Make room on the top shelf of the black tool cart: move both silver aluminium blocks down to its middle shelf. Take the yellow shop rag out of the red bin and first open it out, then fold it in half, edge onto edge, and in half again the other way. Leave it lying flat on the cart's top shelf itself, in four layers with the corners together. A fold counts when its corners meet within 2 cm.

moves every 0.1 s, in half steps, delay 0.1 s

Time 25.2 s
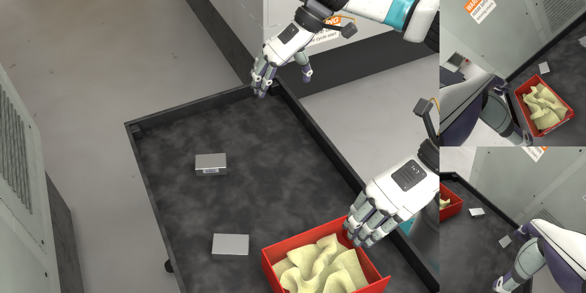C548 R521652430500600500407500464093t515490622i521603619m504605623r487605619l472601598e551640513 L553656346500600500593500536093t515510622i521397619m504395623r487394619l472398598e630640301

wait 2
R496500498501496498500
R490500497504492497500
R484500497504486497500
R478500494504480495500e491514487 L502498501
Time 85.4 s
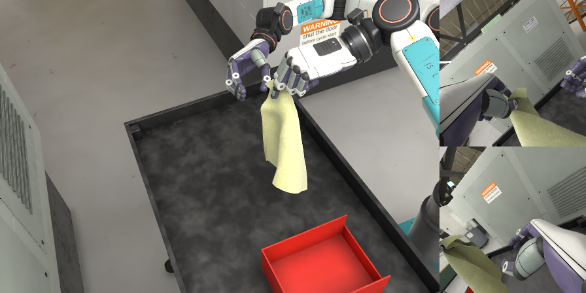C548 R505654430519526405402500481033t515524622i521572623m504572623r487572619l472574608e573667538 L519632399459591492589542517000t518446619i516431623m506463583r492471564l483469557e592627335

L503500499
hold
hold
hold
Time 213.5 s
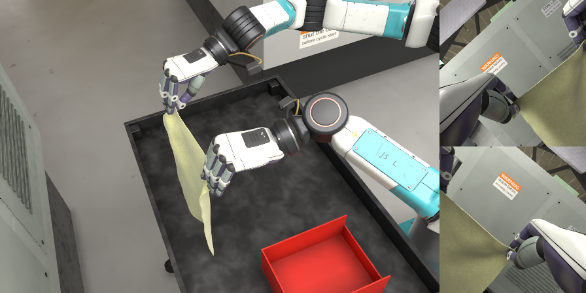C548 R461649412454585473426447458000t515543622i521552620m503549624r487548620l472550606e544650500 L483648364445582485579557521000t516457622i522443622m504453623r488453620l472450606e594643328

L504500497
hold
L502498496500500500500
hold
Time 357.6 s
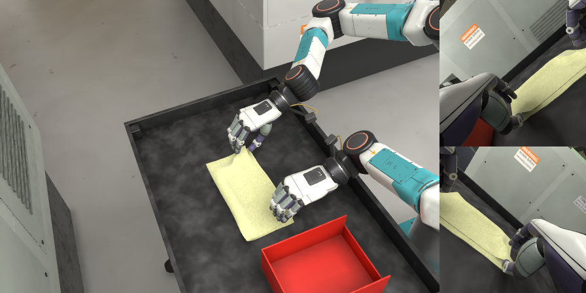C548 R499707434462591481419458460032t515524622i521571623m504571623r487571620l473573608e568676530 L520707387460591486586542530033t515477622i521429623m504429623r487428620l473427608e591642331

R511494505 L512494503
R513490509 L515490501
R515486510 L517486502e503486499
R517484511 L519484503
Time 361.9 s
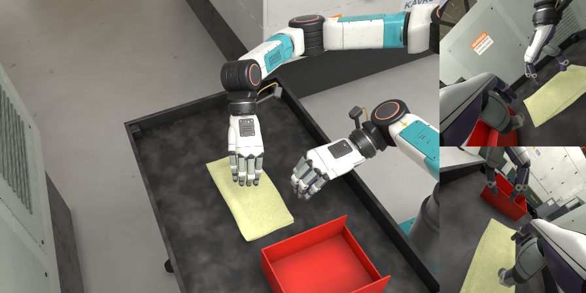C548 R501697406494600495519496402065t515508622i521588623m504588623r487588620l472589604e544667492 L530687387460591486586542530033t515477622i521429623m504429623r487428620l473427608e598629326

R493520488508474493500
R495528491507480495500
R498536495
R499540497503496499500
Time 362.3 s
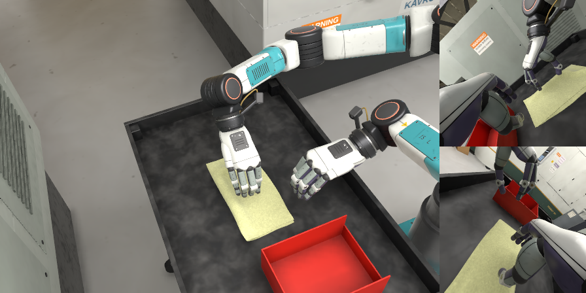C548 R500702404500600499537499407065t515508622i521588623m504588623r487588620l472589604e542668482 L530687387460591486586542530033t515477622i521429623m504429623r487428620l473427608e598629326

R500538500
R502534501
R502520501
hold
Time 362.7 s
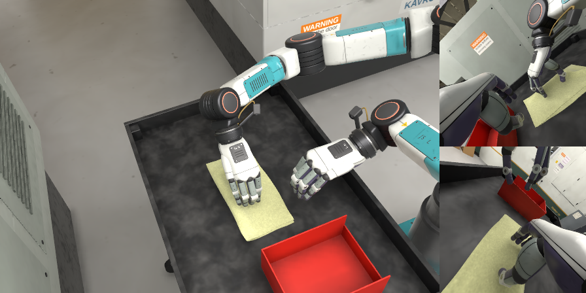C548 R500711404501600500538500408065t515508622i521588623m504588623r487588620l472589604e543672482 L530687386460591486586542530033t515477622i521429623m504429623r487428620l473427608e598629326

R500500500
hold
hold
R500502500
R500504500
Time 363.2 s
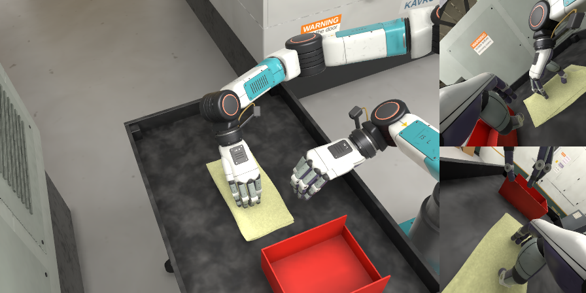C548 R500711404501600500538500408065t515508622i521588623m504588623r487588620l472589604e543672482 L530687387460591486586542530033t515477622i521429623m504429623r487428620l473427608e598629326

R502506501
R502506501t500501500i500496500m500498500r500499500l500499500
R502508501t500504500i500493500m500495500r500496500l500496501
Rl500497501
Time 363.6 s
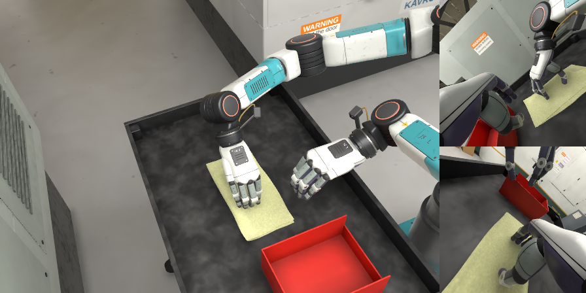C548 R500712404500600500538500407062t515508622i521584623m504587623r487587620l472587605e543672482 L530686387460591486586542530033t515477622i521429623m504429623r487428620l473427608e598629326

R500508500500500500500t500504500i500493500m500495500r500496500l500501500
Ri500494500m500495500r500496500l500499500
Rt500504500i500494500m500495500r500496500l500497501
Rt500504500i500495500m500495500r500495500l500497501
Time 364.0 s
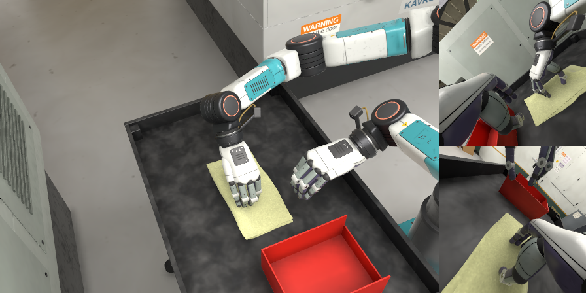C548 R500712404500600500538500407053t515511622i521576623m504582623r487581620l472585605e543672482 L530687387460591486586542530033t515477622i521429623m504429623r487428620l473427608e598629326

R502510501t500504500i500496500m500495500r500495500l500499500
Rt500504500i500496500m500495500r500495500l500497501
Rt500505500i500497500m500495500r500494500l500496501
Rt500505500i500497500m500495500r500494500
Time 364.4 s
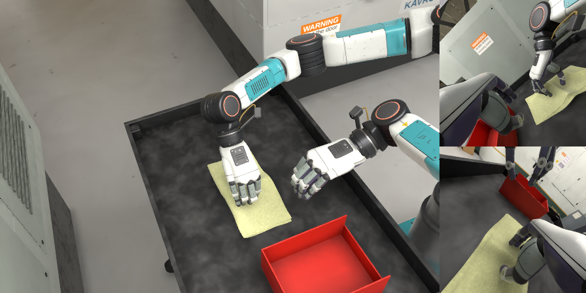C548 R500712404500600500538500407045t515514622i521571623m504578623r487575620l472582606e543672482 L530687387460591486586542530033t515477622i521429623m504429623r487428620l473427608e598629326

R502508501t500505500i500497500m500495500r500494500l500495501
Rt500505500i500497500m500495500r500494500l500495501
Rt500505500i500497500m500495500r500494500l500495501
R499510502t501505500i500497500m500495500r500494500l500495500
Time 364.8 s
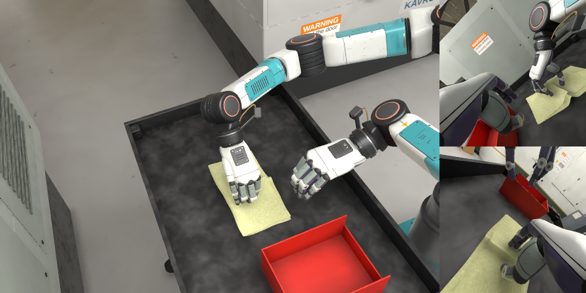C548 R500712403500600500538500407038t514517622i521567623m504573623r487567620l472576608e543672482 L530687387460591486586542530033t515477622i521429623m504429623r487428620l473427608e598629326

Rt501506500i500497500m500495500r500494500l500495500
Ri500497500m500495500r500494500l500495500
R502508501t500506500i500496500m500495500r500494500l500493500
Rt500506500m500495500r500494500l500494500
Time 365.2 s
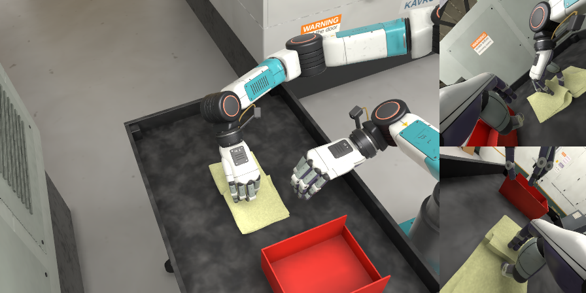C548 R500712404500600500538500407030t515520622i521563623m504567623r487560620l472569608e543672482 L530687387460591486586542530033t515477622i521429623m504429623r487428620l473427608e598629326

Rt500506500i500496499m500495500r500494499l500494500
Rt500506500i500496499m500495500r500494499l501496500
Rt500506500m500495500r500494500l501496500
Rt500507500i501500500m500495500l500496500
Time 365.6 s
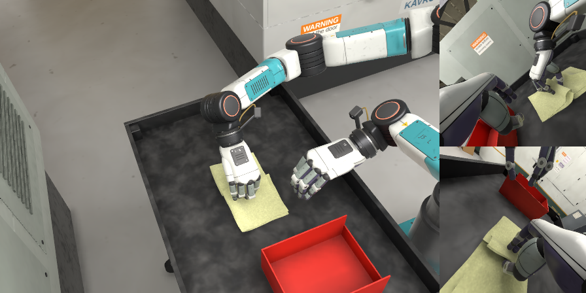C548 R500712404500600500538500407021t515524622i521559622m504561623r487552619l473562608e543672482 L530686387460591486586542530033t515477622i521429623m504429623r487428620l473427608e598629326

R500510500t500507500m500495500r500495500l500496500
Rt501507500m500495500l500496500
R502510501t500502500m500494500l500496500
Ri500502501m500494500l500495499
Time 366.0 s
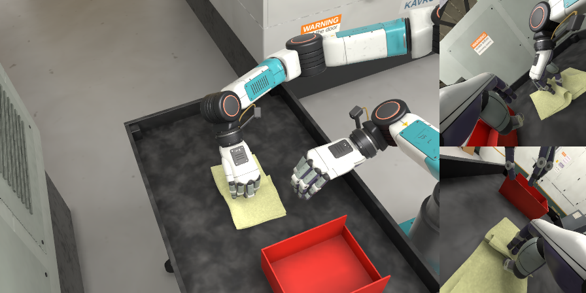C548 R500712403500600500538500407016t515527623i522560622m504557624r487548619l472557608e543672482 L530686387460591486586542530033t515477622i521429623m504429623r487428620l473427608e598629326

R501508503i499505501m500493499l500495499
Rt501511497i499502500m500497498r500507500l500501500
Rt502522494i499494499m500495497r500506500l500501500
Rt503529490i500488497m500493496r500504500
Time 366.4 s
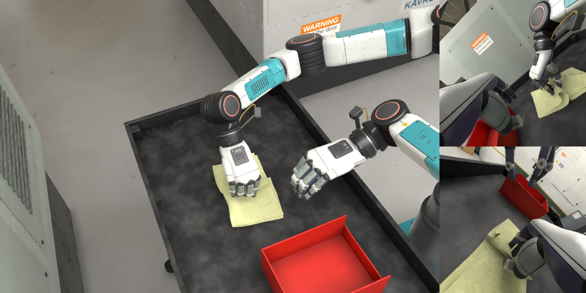C548 R500712404500600500538500408011t515532622i521562622m504554623r487552619l472555607e543672482 L530687387460591486586542530033t515477622i521429623m504429623r487428620l473427608e598629326

R500508500t503526490i500488497
hold
Rt502520491i499490497m501491497r500498500l500498500
R502508501t502521491i499489497
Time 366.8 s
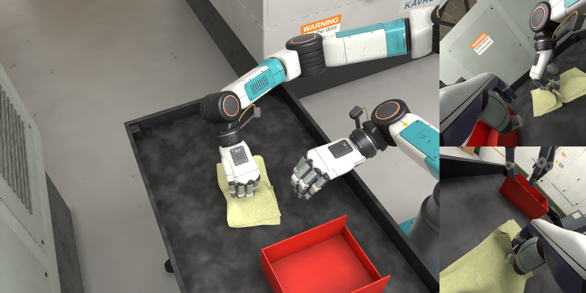C548 R500712404500600500538500407002t516539620i521558622m503553623r487553619l472554607e543672482 L530686387460591486586542530033t515477622i521429623m504429623r487428620l473427608e598629326

Rr500498500l500498500
Rm501490496r500498500l500498500
Rt502522490i500489496r500498500
hold
hold
